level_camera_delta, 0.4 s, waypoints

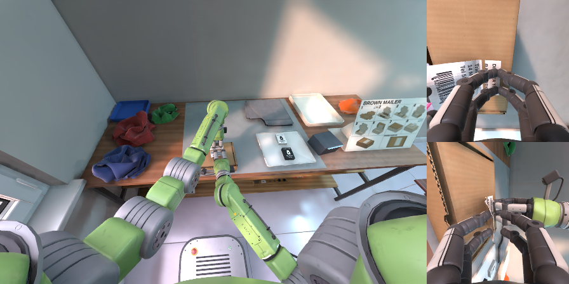R 26 618 405, -9 37 92, -3 -93 37, 15, tips 18 -19 147, 18 12 146, -18 12 146, -18 -18 147. L 17 658 495, 0 100 1, -10 -1 100, 0, tips 18 4 146, 18 -6 146, -18 -4 146, -18 6 146. Base. Head -4 52. Camera 742, 0 79 62, 100 0 0

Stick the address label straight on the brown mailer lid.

R501500494500500500499t500502499i500501500m500501500r500500499 L498512499499500500500t500482490i500528484m500527484r500473484 B500500500 E500500
